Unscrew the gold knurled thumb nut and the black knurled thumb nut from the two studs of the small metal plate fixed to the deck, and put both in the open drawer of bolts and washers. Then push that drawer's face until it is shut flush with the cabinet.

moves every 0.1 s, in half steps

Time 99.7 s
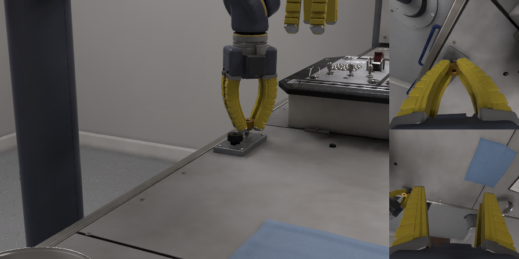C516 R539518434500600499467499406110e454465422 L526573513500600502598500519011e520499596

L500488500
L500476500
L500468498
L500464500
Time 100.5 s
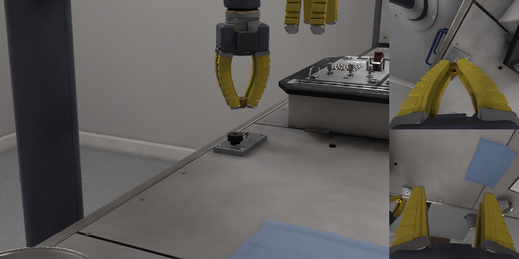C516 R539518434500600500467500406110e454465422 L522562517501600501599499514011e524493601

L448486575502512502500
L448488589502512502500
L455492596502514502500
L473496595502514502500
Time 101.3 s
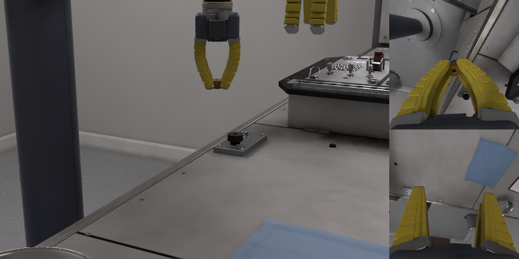C516 R539518434500600500467500406110e454465422 L513561553500600501600500495011e533492633

L513520585502512500500
L515524585500514500500
L517526588500514500500
L516530592502514500500
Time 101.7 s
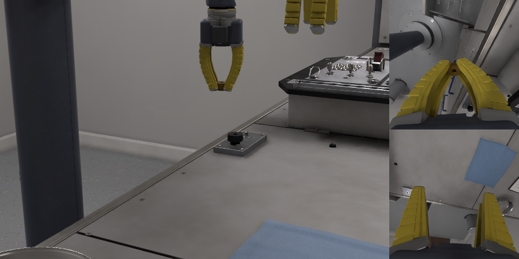C516 R539518434500600500467500406110e454465422 L516566571501600501599500485011e533493651

L516530592502512500500
L517530590500512500500
L517532588500514500500e483494584
L518532584500514500500
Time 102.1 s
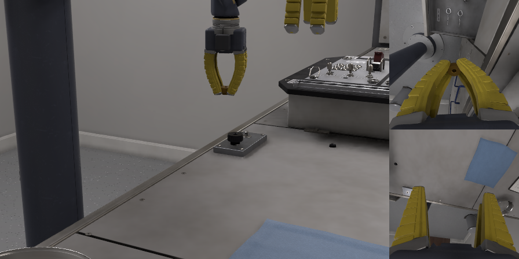C516 R539518434500600500467500406110e454465422 L520573590501600501597500476011e530493670

L518532582502512500500
L518532582500512500500
L520534580500512500500
L520536580500510500500
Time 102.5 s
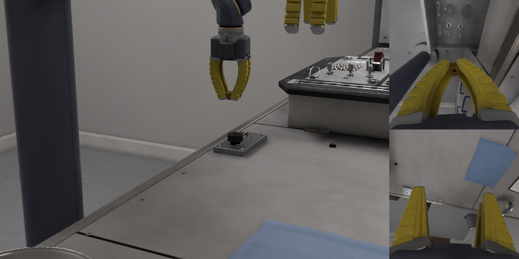C516 R539518434500600500467500406110e454465422 L524579606500600501595500467011e524492685

L522536580500508498500e470494564
L525536585500506498500e470492564
L531534588500506500500e466492562
L535536588e465494559
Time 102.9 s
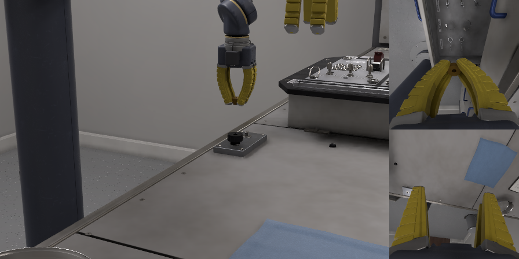C516 R539518434500600500467500406110e454465422 L529587624501600501593500463011e518491699

L537538589500504500500
L539538587500504498500
L544538584500504498500
L544540580500504500500
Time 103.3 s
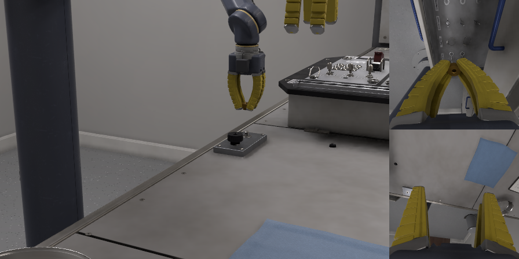C516 R539518434500600500467500406110e454465422 L538595641501600501592500460011e511491709

L545544578500506500500
L543544575500506498500e485504516
L542546569500504498500e491506509
L539548563500504498500
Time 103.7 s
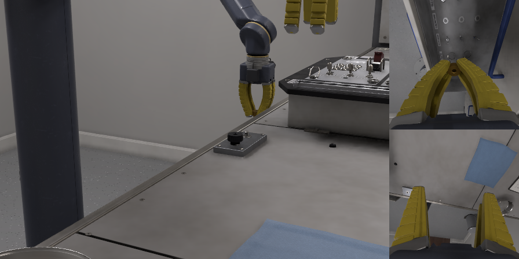C516 R539518434500600500467499406110e454465422 L547605657500600501590500457011e508492712

L534552556500504498500
L527554547500504498500
L521558538500504498500
L516560527500504498500
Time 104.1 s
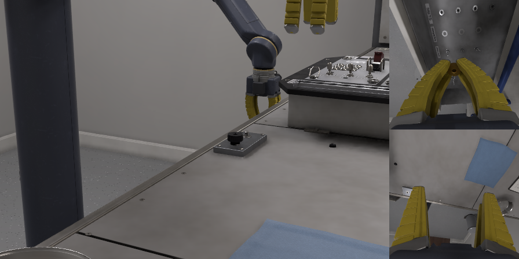C516 R539518434500600499467499406110e454465422 L552616666501600501589500454011e506498710

L513564520
L510566516
L508572515
L506574513
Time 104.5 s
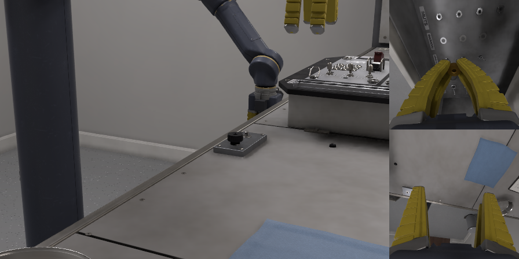C516 R539518434500600499467499406110e454465422 L554631669501600501589500454011e506508704

L505572509
L503566505
L501560504
L504552503
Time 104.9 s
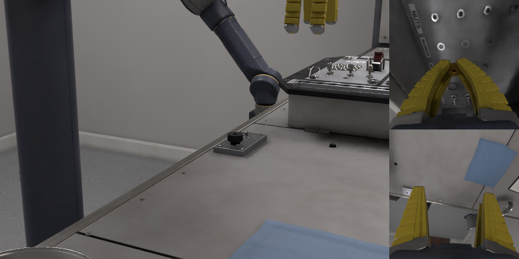C516 R539518434500600499467499406110e454465422 L555644671501600501589500454011e504518696

L502542502
L500530500
L500518500
hold
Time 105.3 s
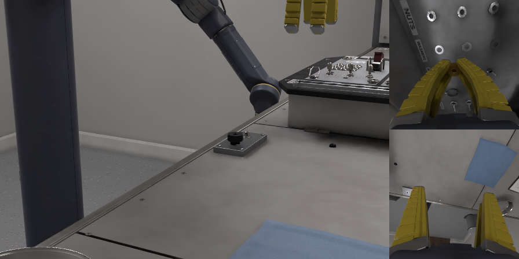C516 R539518434500600499467499406110e454465422 L555650671501600501589499454011e503524690

hold
hold
L500502500
L500508500
L500512498
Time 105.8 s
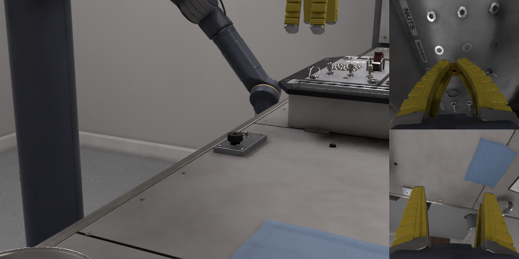C516 R539518434500600499467499406110e454465422 L555651671501600501589499454011e503525690

L500512498
L502512500500500498500
L502512500
L500512500498500498500
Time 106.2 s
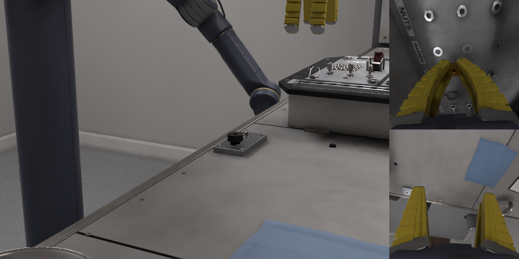C516 R539518434500600499467499406110e454465422 L555653671502600501589499454011e503527687

L500512500
L500510500
L500508500
L500508500
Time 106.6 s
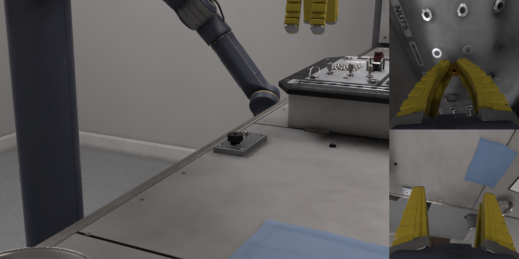C516 R539518434500600499467499406110e454465422 L555655671503600500589498454011e502529685

L500506500
L500506500
L500504500
L500504500
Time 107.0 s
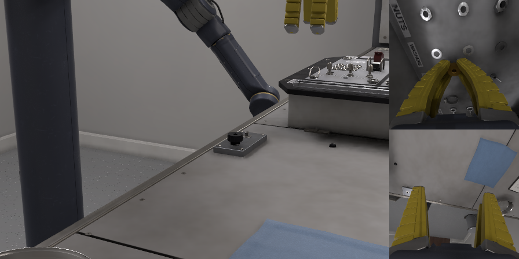C516 R539518434500600499467499406110e454465422 L555657671503600500589498454011e501530684

L500504500
L500506500
L500506500
L500506498
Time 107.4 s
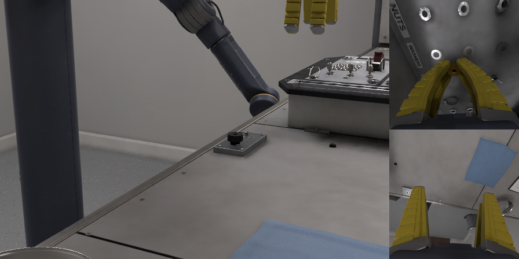C516 R539518434500600499467499406110e454465422 L555658671503600500589498454011e501531682

L500504500
L500504500
L500504502
L500504500
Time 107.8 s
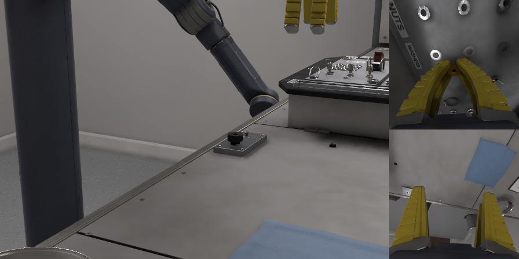C516 R539518434500600499467499406110e454465422 L555659670503600500589498454011e501532681

L500504500
L500504498
L500506498
L500500500
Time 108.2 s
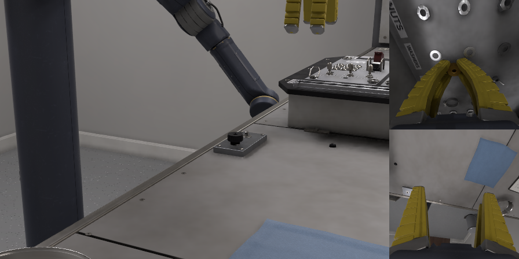C516 R539518434500600499467499406110e454465422 L555659671503600500589498454011e501533680

hold
hold
hold
hold
hold
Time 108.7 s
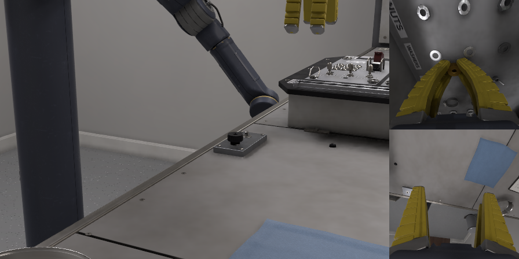C516 R539518434500600500467499406110e454465422 L555659670503600500589498454011e501532680

L500500500500500500519
hold
hold
hold
hold
